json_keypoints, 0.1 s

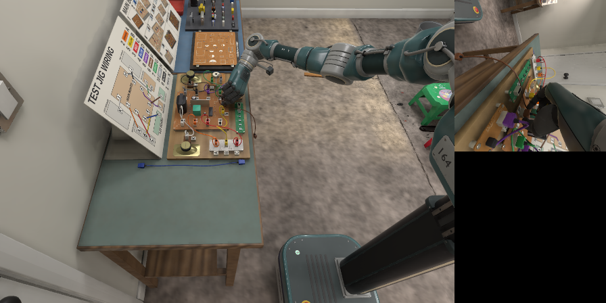R 466 -526 825, 69 7 -72, -3 100 7, 9, tips 15 30 124, 16 64 125, 7 43 70, -10 40 63, -22 40 56. Base. Camera 482 216 1550, -3 -57 -82, -100 2 1
{"arm": {"points": [382.4, -534.3, 910.7, 465.9, -540.9, 823.6, 465.1, -511.9, 825.5], "thumb": [14.8, 29.5, 124.2], "index": [15.6, 63.9, 125.1], "middle": [6.5, 43.2, 69.7], "ring": [-10.3, 40.4, 62.9], "little": [-22.3, 40.4, 55.8]}, "base": [0.0, 0.0, 0.000]}

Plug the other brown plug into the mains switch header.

{"arm": {"points": [380.1, -534.2, 913.4, 463.7, -542.1, 826.1, 462.8, -510.6, 828.2], "thumb": [14.8, 27.5, 124.2], "index": [14.6, 65.9, 125.1], "middle": [6.5, 42.7, 72.4], "ring": [-10.3, 40.5, 64.9], "little": [-21.3, 38.7, 58.2]}}
